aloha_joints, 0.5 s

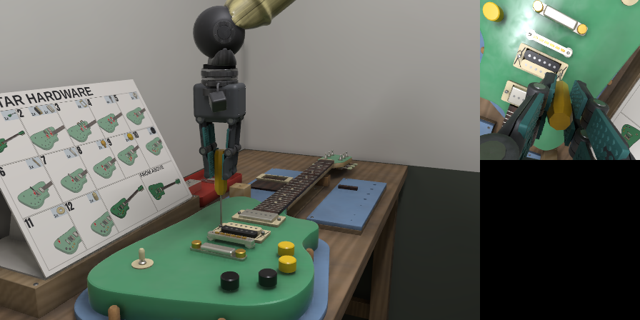R joints 139 19 24 99 -38 -53 121, 767 -182 168, 0 0 -100, 100 4 0, 20. Torso joints 633. Base. Camera 469 568 379, 32 -92 -24, -94 -33 0
[2.434, 0.340, 0.422, 1.734, -0.670, -0.927, 2.108, 0.18, 0.633, 0.000, 0.000, 0.000]

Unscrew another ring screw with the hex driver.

[2.438, 0.339, 0.422, 1.729, -0.666, -0.933, 2.103, 0.00, 0.633, 0.000, 0.000, 0.000]
